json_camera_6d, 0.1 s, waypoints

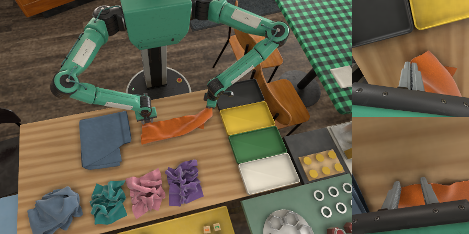R -165 25 1386, -3 42 91, 97 -21 13, 40. L 195 -65 1392, -3 41 91, -19 89 -41, 2. Base. Camera 1293, 3 -41 -91
{"right": {"position": [-0.165, 0.025, 1.386], "rotation": [-0.242, -0.885, 0.399, 0.970, -0.207, 0.128], "gripper": 0.040}, "left": {"position": [0.195, -0.065, 1.392], "rotation": [0.981, 0.188, -0.048, -0.191, 0.893, -0.407], "gripper": 0.002}, "base": [0.000, 0.000, 0.000]}

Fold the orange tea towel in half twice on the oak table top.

{"right": {"position": [-0.172, 0.027, 1.386], "rotation": [-0.242, -0.889, 0.390, 0.970, -0.209, 0.125], "gripper": 0.046}, "left": {"position": [0.195, -0.065, 1.391], "rotation": [0.981, 0.190, -0.050, -0.194, 0.893, -0.407], "gripper": 0.002}, "base": [0.000, 0.000, 0.000]}
